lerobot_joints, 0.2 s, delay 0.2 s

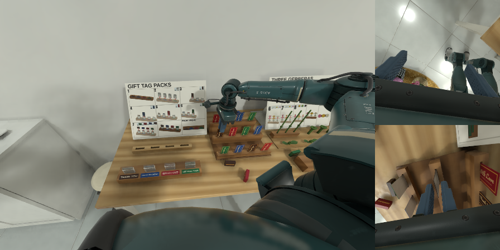R joints 99 74 -112 103 -90 77 -38, 419 -397 108, 0 0 -100, 92 -38 0, 15. L joints 85 85 -75 120 94 -98 36, 352 378 213, 0 0 -100, 0 -100 0, 110. Torso joints 380. Base. Head -28 42. Camera 103 -39 534, 65 -35 -67, -47 -88 0
{"right_j1.pos": 99.3, "right_j2.pos": 74.0, "right_j3.pos": -111.7, "right_j4.pos": 103.5, "right_j5.pos": -90.5, "right_j6.pos": 77.0, "right_j7.pos": -38.4, "right_grip.pos": 14, "left_j1.pos": 84.8, "left_j2.pos": 84.5, "left_j3.pos": -75.3, "left_j4.pos": 120.0, "left_j5.pos": 94.4, "left_j6.pos": -98.3, "left_j7.pos": 35.8, "left_grip.pos": 100, "t1.pos": 379.5, "forward.pos": 0.0, "left.pos": 0.0, "turn_left.pos": 0.0, "pan.pos": -28.1, "tilt.pos": 42.1}

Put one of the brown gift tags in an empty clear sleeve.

{"right_j1.pos": 98.5, "right_j2.pos": 73.9, "right_j3.pos": -111.9, "right_j4.pos": 103.2, "right_j5.pos": -90.9, "right_j6.pos": 76.1, "right_j7.pos": -38.5, "right_grip.pos": 14, "left_j1.pos": 84.8, "left_j2.pos": 84.5, "left_j3.pos": -75.3, "left_j4.pos": 120.0, "left_j5.pos": 94.4, "left_j6.pos": -98.3, "left_j7.pos": 35.8, "left_grip.pos": 100, "t1.pos": 379.5, "forward.pos": -0.1, "left.pos": 0.0, "turn_left.pos": 0.0, "pan.pos": -28.1, "tilt.pos": 42.1}
